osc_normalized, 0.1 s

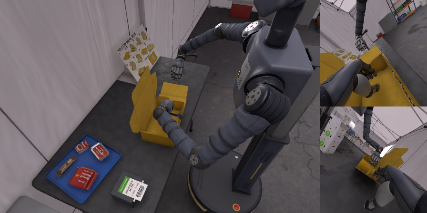R 443 -365 845, 2 52 -86, 3 86 52, 81, tips 15 -1 125, 21 94 126, 4 95 126, -13 95 122, -28 91 108. L 438 -65 826, -1 -29 -96, 3 96 -29, 21, tips 15 -29 124, 21 -65 125, 4 -65 125, -12 -65 121, -27 -67 110. Base. Camera 272 733 1759, 19 -65 -73, -97 -25 -3

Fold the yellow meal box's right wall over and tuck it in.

[0.000, 0.002, -0.023, 0.000, 0.000, 0.000, -0.26, 0.000, 0.011, 0.001, 0.000, -0.009, 0.000, -0.001, -0.011, 0.000, 0.000, -0.014, 0.000, 0.000, 0.010, -0.001, 0.021, -0.048, 0.016, -0.032, 0.001, -0.001, -0.20, 0.000, 0.052, 0.000, 0.000, -0.053, 0.000, 0.000, -0.039, 0.003, 0.000, -0.053, 0.000, -0.003, -0.046, -0.003, 0.000, 0.000, 0.000]
